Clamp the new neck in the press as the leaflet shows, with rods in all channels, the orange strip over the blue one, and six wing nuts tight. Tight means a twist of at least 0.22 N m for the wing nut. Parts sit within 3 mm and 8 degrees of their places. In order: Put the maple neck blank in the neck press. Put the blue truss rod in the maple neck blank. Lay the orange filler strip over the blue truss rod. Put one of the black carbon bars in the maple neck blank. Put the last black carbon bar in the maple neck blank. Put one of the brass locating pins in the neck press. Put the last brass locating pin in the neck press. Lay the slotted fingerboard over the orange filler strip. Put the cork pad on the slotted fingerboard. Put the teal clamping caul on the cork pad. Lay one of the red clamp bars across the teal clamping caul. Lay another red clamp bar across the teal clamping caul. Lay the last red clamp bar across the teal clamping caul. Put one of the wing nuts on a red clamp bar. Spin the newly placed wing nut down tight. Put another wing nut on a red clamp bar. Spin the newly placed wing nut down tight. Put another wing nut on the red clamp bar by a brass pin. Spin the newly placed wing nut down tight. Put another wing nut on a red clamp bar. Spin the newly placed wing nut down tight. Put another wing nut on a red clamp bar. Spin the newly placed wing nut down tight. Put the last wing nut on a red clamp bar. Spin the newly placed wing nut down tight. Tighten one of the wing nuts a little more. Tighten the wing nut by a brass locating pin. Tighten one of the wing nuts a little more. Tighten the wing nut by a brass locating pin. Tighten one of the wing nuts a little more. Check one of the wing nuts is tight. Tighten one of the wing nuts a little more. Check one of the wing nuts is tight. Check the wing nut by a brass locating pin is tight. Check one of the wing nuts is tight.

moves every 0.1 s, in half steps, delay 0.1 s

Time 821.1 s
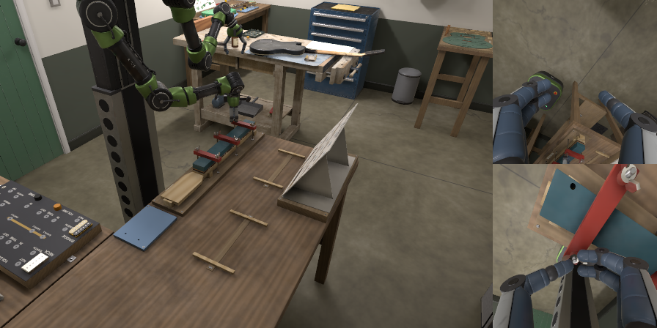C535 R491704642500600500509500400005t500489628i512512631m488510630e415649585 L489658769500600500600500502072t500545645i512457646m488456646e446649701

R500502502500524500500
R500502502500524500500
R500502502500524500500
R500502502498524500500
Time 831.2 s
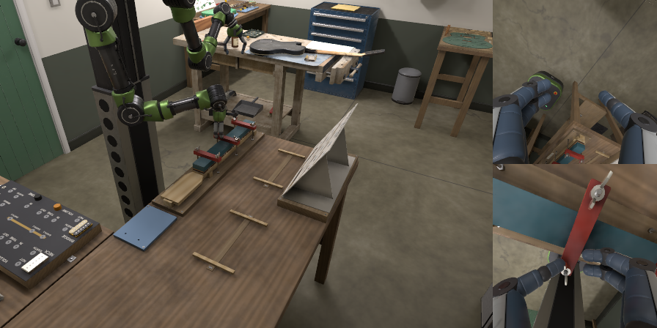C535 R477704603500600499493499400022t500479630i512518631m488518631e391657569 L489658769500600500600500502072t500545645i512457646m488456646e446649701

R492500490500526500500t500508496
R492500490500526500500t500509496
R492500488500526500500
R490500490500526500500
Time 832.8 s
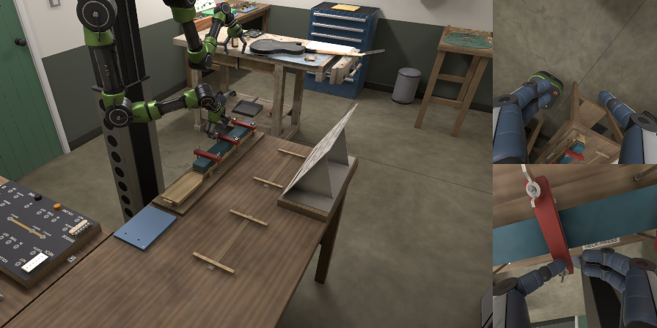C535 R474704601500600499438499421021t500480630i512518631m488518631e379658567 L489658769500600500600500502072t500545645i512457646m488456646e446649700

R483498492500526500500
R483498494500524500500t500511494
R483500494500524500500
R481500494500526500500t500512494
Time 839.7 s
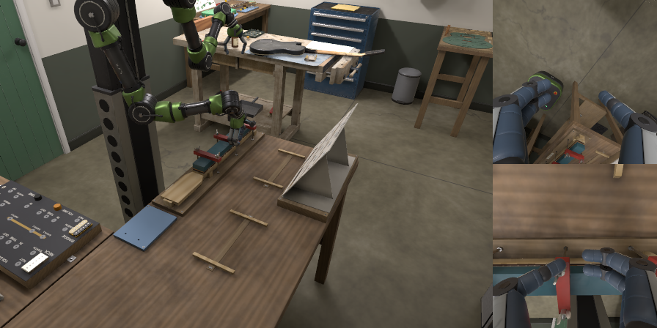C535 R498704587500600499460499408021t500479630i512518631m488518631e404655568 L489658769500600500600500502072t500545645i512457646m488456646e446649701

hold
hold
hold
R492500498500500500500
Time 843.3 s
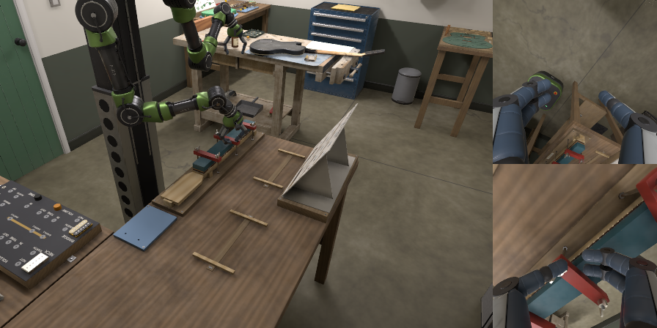C535 R492704588499600499408499460018t500483628i512518631m488518631e391657569 L489658769500600500600500502072t500545645i512457646m488456646e446649701

R507474497500480498500
R507472495500476500500t500500501
R504476491500470500500t500496502
R498482483500464500500t500495503
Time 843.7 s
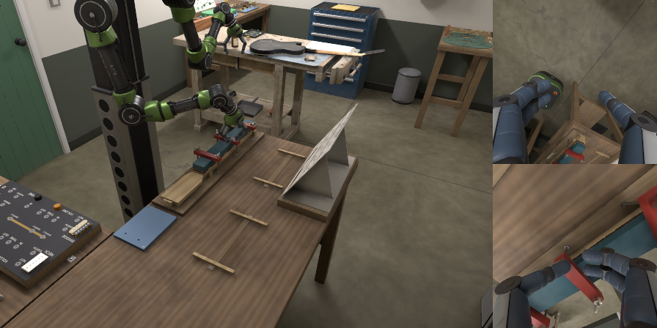C535 R494701588500600499413499451015t500486627i512518631m488518631e394657568 L489658769500600500600500502072t500545645i512457646m488456646e446649701

R488488473500458500500
R478490460500456500500
R470492450502456500500
R464494441502456500500
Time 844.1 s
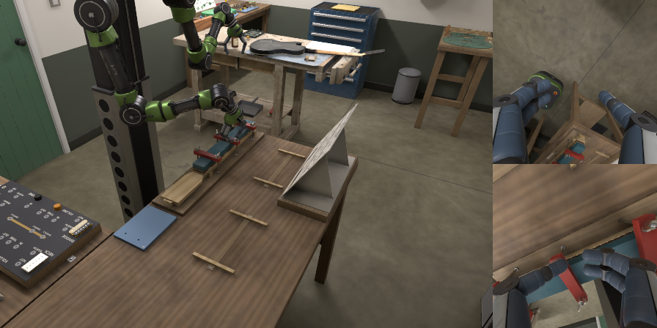C535 R493698584500600499426499432019t500482629i512518631m488518631e395657567 L489658769500600500600500502072t500545645i512457646m488456646e446649701

R457498435500456500500
R454500434500456500500
R450500433500456500500
R451500436500456500500
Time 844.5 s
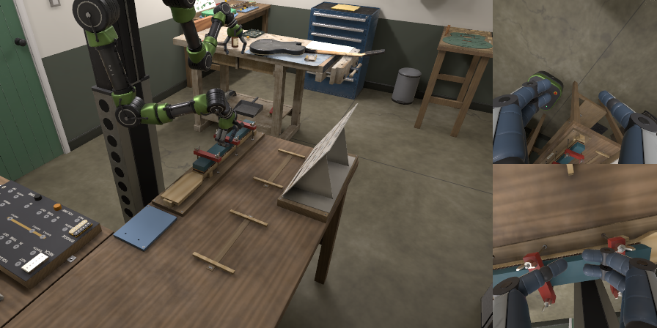C535 R487698574500600499446500416019t500481630i512518631m488518631e392657566 L489658769500600500600500502072t500545645i512457646m488456646e446649701

R453502438500456500500
R455504445500456502500
R463506455500456502500
R473508467500458502500
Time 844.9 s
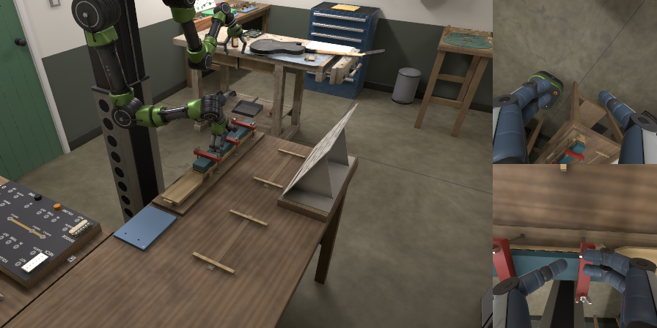C535 R479698563501600500469500405019t500481630i512518631m488518631e390657564 L489658769500600500600500502072t500545645i512457646m488456646e446649701

R484506480500470500500
hold
hold
R498500500500498502500
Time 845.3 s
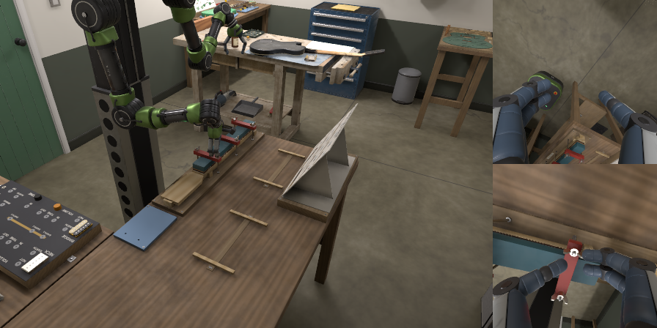C535 R476699559501600500488500401019t500481630i512518631m488518631e391657563 L489658769500600500600500502072t500545645i512457646m488456646e446649701

hold
hold
hold
R498500500
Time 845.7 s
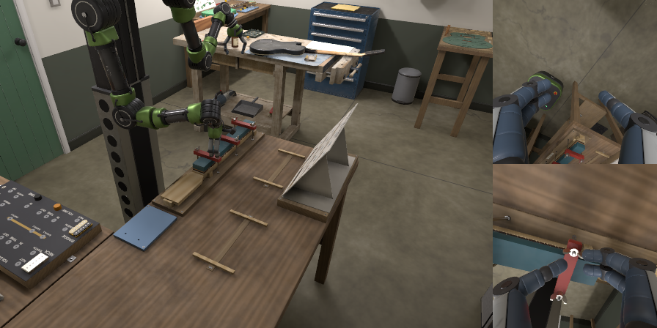C535 R476699559500600500489500401019t500481630i512518631m488518631e391657563 L489658769500600500600500502072t500545645i512457646m488456646e446649701

R498504500
R498508500500502498500
R498512500
R496514499
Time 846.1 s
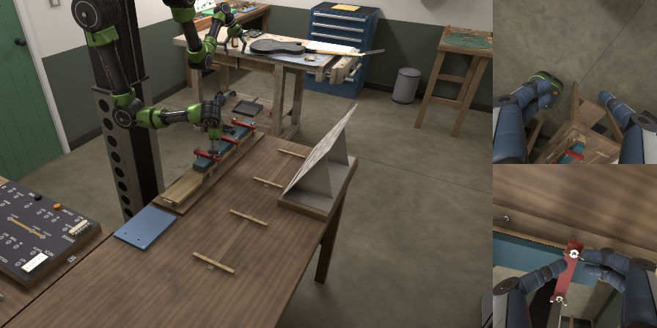C535 R476700559500600500488500401019t500481630i512518631m488518631e391657563 L489658769500600500600500502072t500545645i512457646m488456646e446649701

R496514499
R496514499
R498514500
R498512500
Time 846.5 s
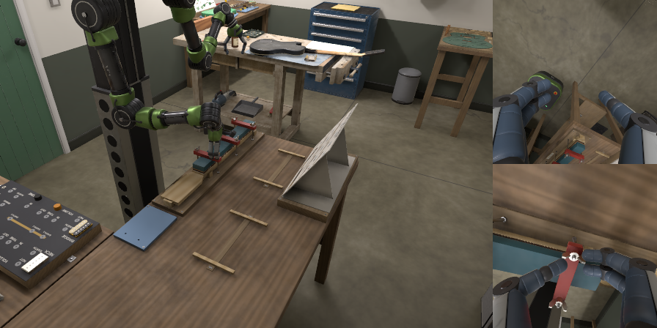C535 R476703559501600500488500401019t500481630i512518631m488518631e391657563 L489658769500600500600500502072t500545645i512457646m488456646e446649701

hold
hold
hold
R498498500500502500500t500501500i500499500m500499500
R498498500500510500500t500502499m500498499
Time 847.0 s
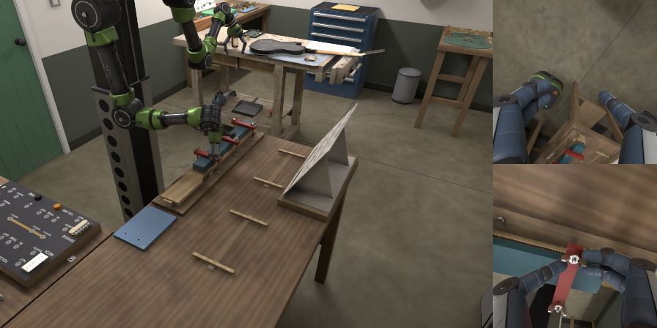C535 R476704559501600500488500401019t500481630i512518631m488518631e390657563 L489658769500600500600500502072t500545645i512457646m488456646e446649701

R496498501500518500500t500507497i500495498m500495498
R496500501500524500500t500502499i500498499m500498499
R498500500500528500500t500506497i500495498m500495498
R498500500500530500500t500498502i500500501m500500501
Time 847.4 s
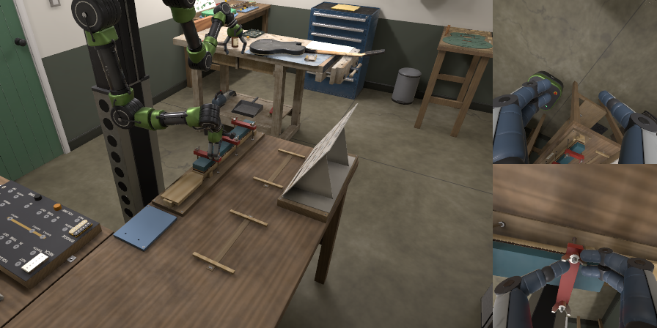C535 R476704559500600500480500402012t500485628i512515630m488515629e389657564 L489658769500600500600500502072t500545645i512457646m488456646e446649701

R500498500500530500500
R500498500500530500500
R500500500500530500500t500498502i500501501
R500500500500530500500
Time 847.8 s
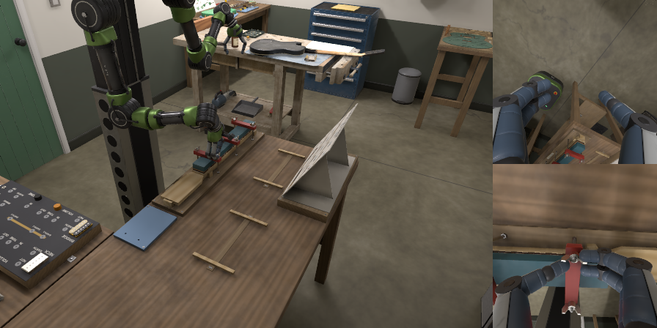C535 R476704560500600499464499407013t500485629i512514630m488514630e386658565 L489658769500600500600500502072t500545645i512457646m488456646e446649701

R500502500500530498500i500501501
R500502500500530498500t500498501
R500502500500530500500
R500500500500530500500
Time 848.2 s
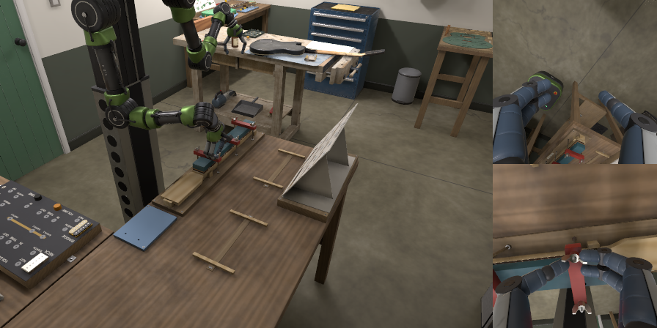C535 R476704560500600500448500415014t500484630i512515631m488514630e383658565 L489658769500600500600500502072t500545645i512457646m488456646e446649701

R500500500500530500500
R500500500500530500500t500499500
R500502500500528500500i500501500
R500502500500528500500
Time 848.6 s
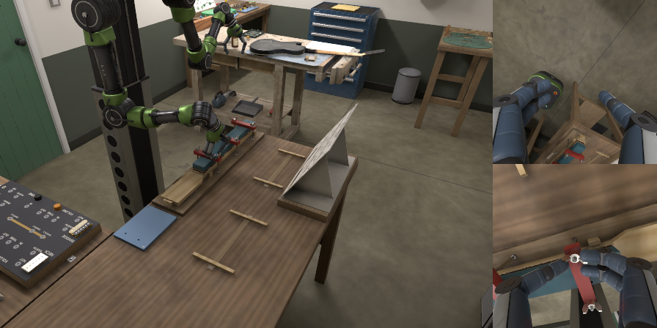C535 R476704560500600500434500425014t500483630i512515631m488514630e381658566 L489658769500600500600500502072t500545645i512457646m488456646e446649701

R500500500500530500500
R500500500500530500500
R500500500500530500500
R500500500500530500500
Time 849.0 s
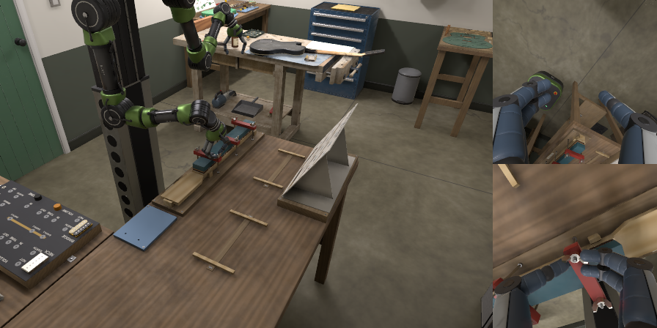C535 R476704560500600500423499437014t500484630i512516631m488514630e379658567 L489658769500600500600500502072t500545645i512457646m488456646e446649701

R500500498500530500500
R500500500500530500500
R500500500500530500500
R500500500498530500500
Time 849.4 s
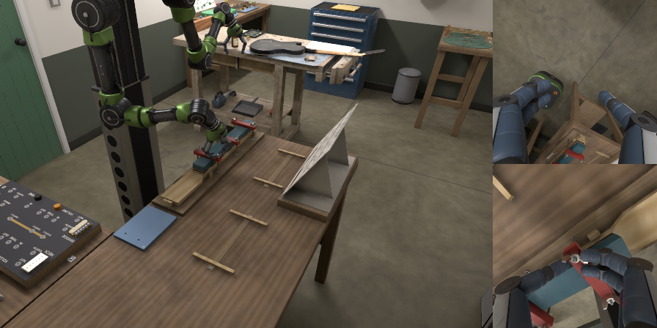C535 R477704560499600500413499451014t500484630i512516631m488514630e377658567 L489658769500600500600500502072t500545645i512457646m488456646e446649701

R500500500500530500500i500499500
R500500500500530498500
R500500500500530498500
R498500500500530500500t500499500
